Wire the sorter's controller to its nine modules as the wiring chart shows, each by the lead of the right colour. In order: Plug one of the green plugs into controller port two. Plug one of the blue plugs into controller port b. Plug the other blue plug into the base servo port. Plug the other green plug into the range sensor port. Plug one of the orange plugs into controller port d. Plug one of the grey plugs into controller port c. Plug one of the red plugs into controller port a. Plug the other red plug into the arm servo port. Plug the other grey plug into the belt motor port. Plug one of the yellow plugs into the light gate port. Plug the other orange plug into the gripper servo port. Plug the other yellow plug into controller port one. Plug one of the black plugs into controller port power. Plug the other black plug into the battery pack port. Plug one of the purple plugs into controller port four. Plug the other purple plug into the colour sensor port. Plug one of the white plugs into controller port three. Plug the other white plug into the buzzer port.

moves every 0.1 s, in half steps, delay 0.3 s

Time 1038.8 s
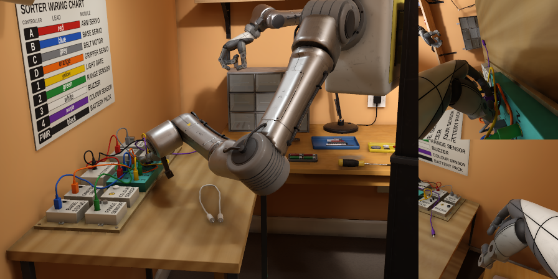C517 R520575728493594466402500522010t517532622i518569623m507547580r489544571e637529752 L448621614430550551443504418000t518460622i521438623m507453577r489456569e521588500

L502524501t502479491i504518489m500500497r500499497e501508509
L503528499t502476490i504521487m500500497r500499497e501510509
L501528498t503473488i505523485m500500497r500499497e502508507
L498522499t504470486i506525484m500500497r500499497e500506506
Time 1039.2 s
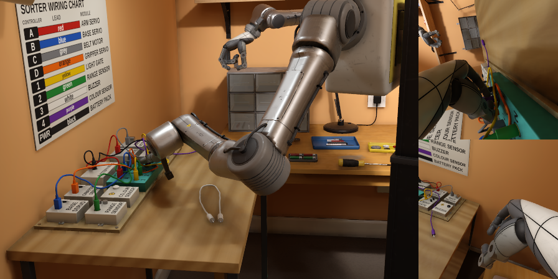C517 R520575728492594466402500522010t517532622i518569623m507547580r489544571e637529752 L448622614430550551443503418000t518460621i519439623m507453573r489456565e521588500

Lt504469484i506526482m500499497e498504506
L500520500t504469484r500499499
Lt504469484m500499499r500499499
Lt504470485i506526483
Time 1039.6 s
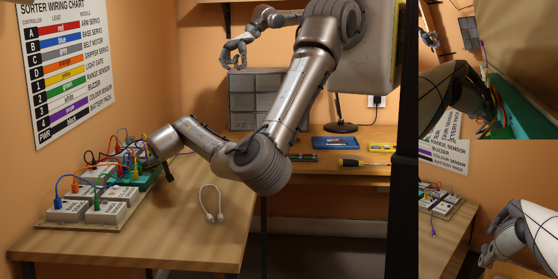C517 R520575728492594466402500522010t517532622i518569623m507547580r489544571e637529752 L448623614430550551443503418000t518461622i519439622m507453569r489455561e522589501

L501510498500500500500t502477490i504519489m500500502r500500502
L503500499t500493497i501505497m500502507r500501506
L500494500t499504500i499494501m500501508r500503510
L500492500t499506501i499492502r500502508
L500488500501500503500t499506501i499492502m500500503r500501505
